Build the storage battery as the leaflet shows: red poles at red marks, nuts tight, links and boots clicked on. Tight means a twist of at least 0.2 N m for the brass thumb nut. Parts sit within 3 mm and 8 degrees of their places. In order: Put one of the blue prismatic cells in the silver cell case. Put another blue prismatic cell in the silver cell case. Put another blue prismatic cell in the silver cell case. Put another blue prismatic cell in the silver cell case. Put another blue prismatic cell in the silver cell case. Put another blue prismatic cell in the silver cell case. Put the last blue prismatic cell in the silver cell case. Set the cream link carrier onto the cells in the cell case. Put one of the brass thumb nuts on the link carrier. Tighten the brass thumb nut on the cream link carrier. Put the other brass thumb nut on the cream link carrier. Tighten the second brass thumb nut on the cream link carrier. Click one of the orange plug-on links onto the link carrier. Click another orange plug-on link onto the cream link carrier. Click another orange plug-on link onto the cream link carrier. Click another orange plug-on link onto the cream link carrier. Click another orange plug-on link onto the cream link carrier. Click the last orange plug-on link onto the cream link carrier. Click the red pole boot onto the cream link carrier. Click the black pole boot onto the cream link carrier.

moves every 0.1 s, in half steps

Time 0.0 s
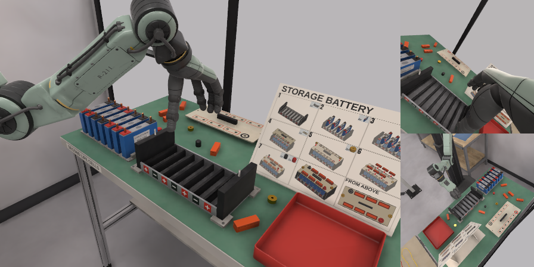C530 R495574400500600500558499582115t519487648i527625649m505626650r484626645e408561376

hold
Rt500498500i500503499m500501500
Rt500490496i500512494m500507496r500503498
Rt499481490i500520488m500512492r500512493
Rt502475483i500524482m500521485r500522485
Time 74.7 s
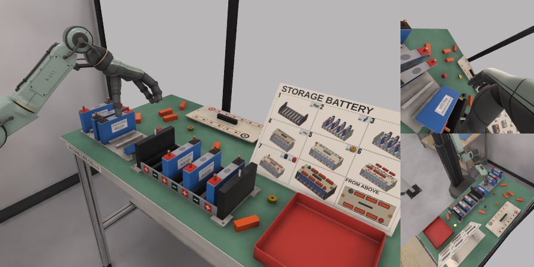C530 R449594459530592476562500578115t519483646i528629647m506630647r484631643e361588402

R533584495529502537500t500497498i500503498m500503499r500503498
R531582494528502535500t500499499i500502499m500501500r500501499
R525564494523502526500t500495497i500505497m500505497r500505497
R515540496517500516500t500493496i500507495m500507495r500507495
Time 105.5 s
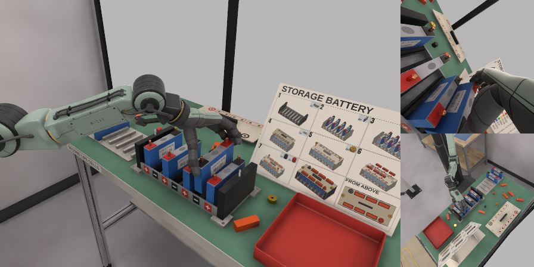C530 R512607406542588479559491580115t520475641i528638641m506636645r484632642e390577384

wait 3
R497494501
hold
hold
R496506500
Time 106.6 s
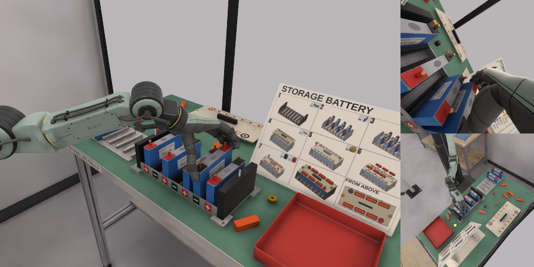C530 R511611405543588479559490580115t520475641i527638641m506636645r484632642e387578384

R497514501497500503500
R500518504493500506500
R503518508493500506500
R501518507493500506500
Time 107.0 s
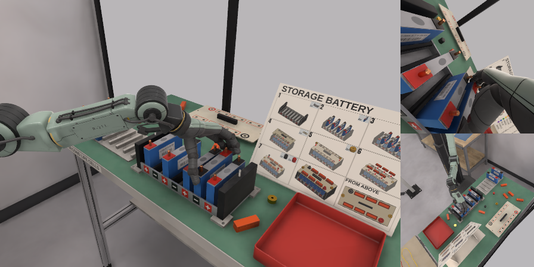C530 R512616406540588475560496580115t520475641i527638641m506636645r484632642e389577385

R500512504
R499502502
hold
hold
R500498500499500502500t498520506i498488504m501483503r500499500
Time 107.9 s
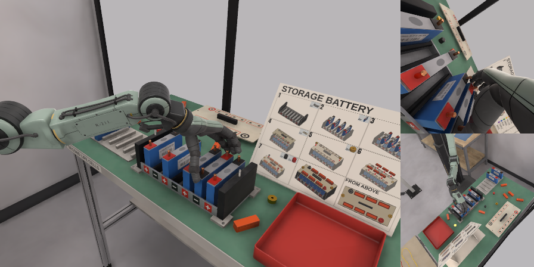C530 R513613406539588474559497580115t520475640i527639640m506637645r484634642e391576385

R496462500t500497499i500502498m500503498r500504497
R500480500t499494497i500507494m500508493r500510492
R502496501t500493496i500509493m500508492r500511492
Rt500495497i500506496r500508494
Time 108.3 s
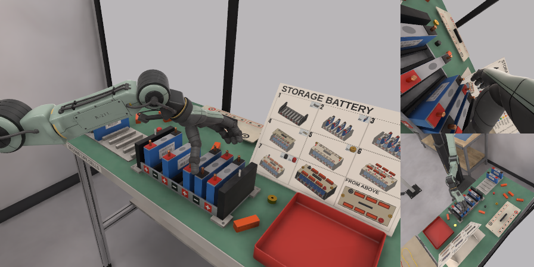C530 R512608406539589474560498580115t519469637i528645635m506644638r484643635e392575386

Ri500502499
Ri500499502
Ri500498502
hold
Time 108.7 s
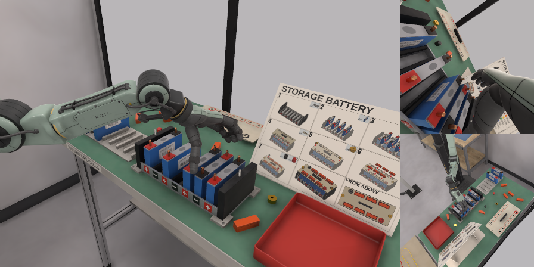C530 R512608406539589474560498580115t519466636i528647635m506646636r484646632e392575386

R500502500
hold
R500500500
hold
hold
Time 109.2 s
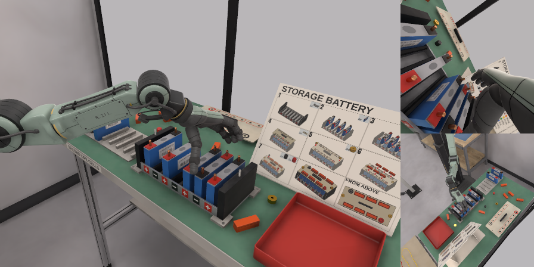C530 R512608406538589474560498580115t519466635i528646635m506646636r484646632e392575386

R486500511
R469500525
R445500543
R427498559
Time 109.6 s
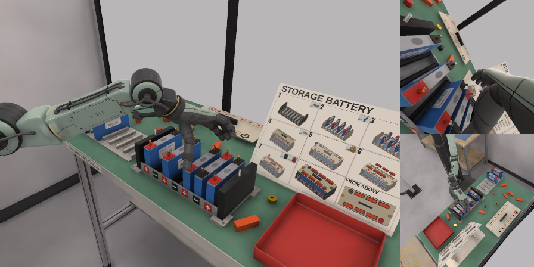C530 R506608412539589474559497580115t519466635i528646635m506646636r484646632e386579387

R415500571
R408500577500502500500
R405500578
R406500576499502502500
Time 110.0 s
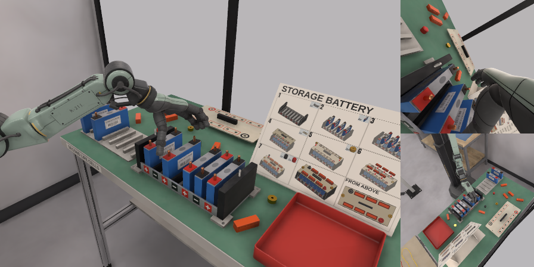C530 R488608426539588474560497580115t520466636i528646635m506646636r484646632e371586392

R405500578
R404502579
R405502578
R405500578499502502500
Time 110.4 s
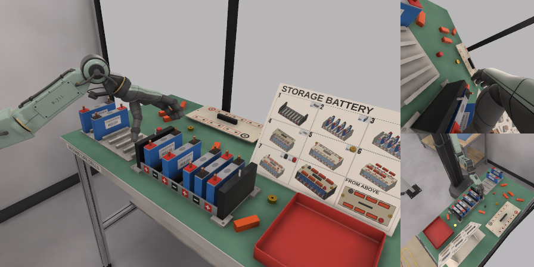C530 R467608444539588473561497579115t520466636i528646635m506646636r484646632e359590395

R405500578
R406502576
R406502576499500502500
R407500578
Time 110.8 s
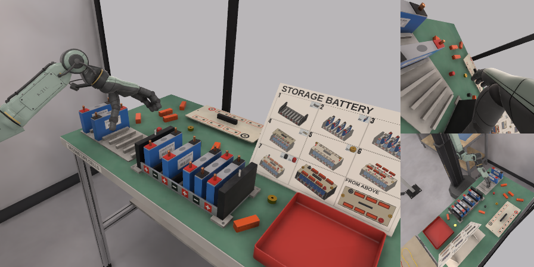C530 R443608463538588472562498579115t520466636i528646635m506646636r484646632e350592398

R407500578
R407504578499500502500
R412506576
R420510569
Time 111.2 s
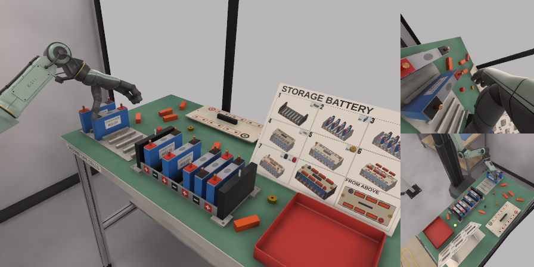C530 R423609481538588472562499578115t520466636i528646635m506646636r484646632e345592403

R442512550
R465510528
R486506511
R497502503502502501500
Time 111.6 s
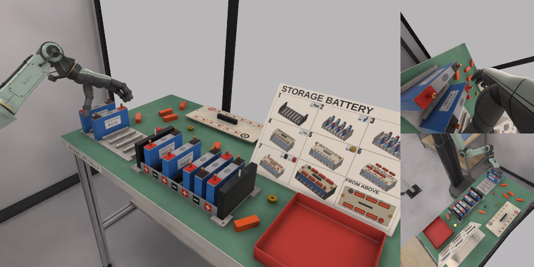C530 R414611488538588471562499578115t520466636i528646635m506646636r484646632e343591406

hold
hold
R503516499500498500500
R504532500
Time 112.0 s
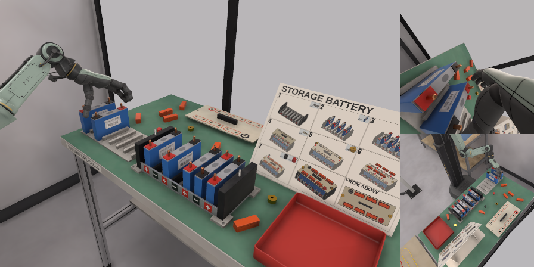C530 R414612489537588472562498578115t520466636i528646635m506646636r484646632e343591406

R503536499
R501532498
R500520500
hold
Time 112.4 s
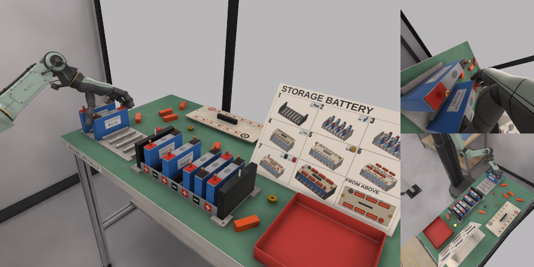C530 R414619488537588472562499578115t520466636i528646635m506646636r484646632e342592404

hold
R500500500t500499499i500497502m499499501r500497502
Ri500494504m499495504r500494504
Ri500491507m500492507r500491507
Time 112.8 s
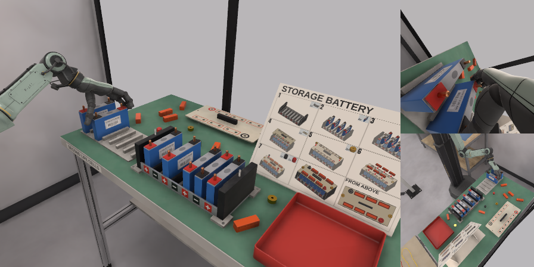C530 R414619489537588472562499578115t519464634i528642638m505643639r484642635e342592404

Ri500490508m500490508r500490507
Ri500501499m500489507r500489507
R501502498497500501500t500505503i499493502m500498499r500496502
Rt501517509i499487504m500495499
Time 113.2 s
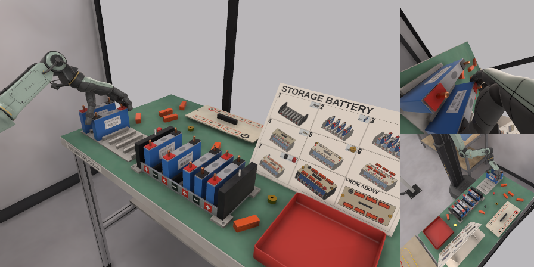C530 R415619489537588471562499579115t519467636i528638641m505637643r484632642e343592404

Rt501529512i499479507m500491500
Rt502530511i499478507m500489502
Rt502529510i499473509m500485504r500499501
Rt501531509m500484505r500496503
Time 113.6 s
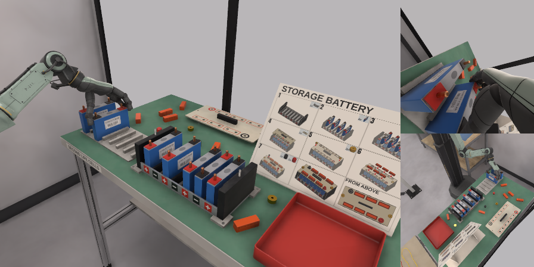C530 R414619489537588471562499579115t519473640i528637642m505636643r484633642e343592404

Rt501531508
Rm501485503
hold
R501502498
R500498500t499529508i498472508m501484503
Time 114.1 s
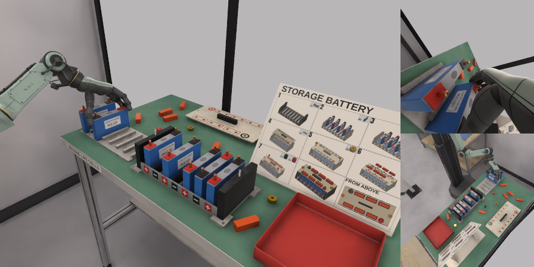C530 R414618489538588472561499579115t521475641i528638642m505636644r484629644e342592404

R502490501
R502482501
R500468500t496528507
R500456500
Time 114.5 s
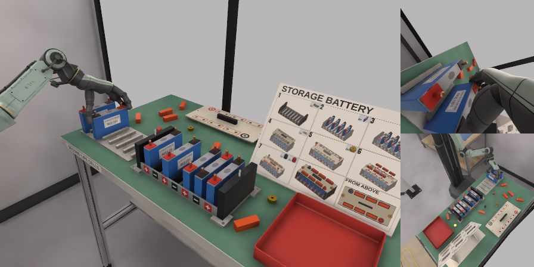C530 R415616489537588471562500579115t522474641i529637643m505635645r484629644e343592405

R500442500
R500436500
R499434502t495529507i498484505m502471506r500499501
R500442500t501523503i500493503m500492503
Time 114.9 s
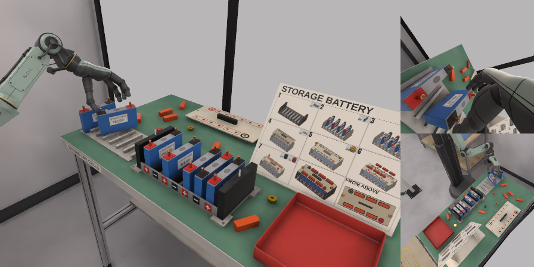C530 R415604489538588472562499579098t518499647i526611650m506621647r484629644e345590410

R500444500t502485499i501514498m500509501r500499500
R500444500t502479498i501519496
R497452501
R500462500t500492498
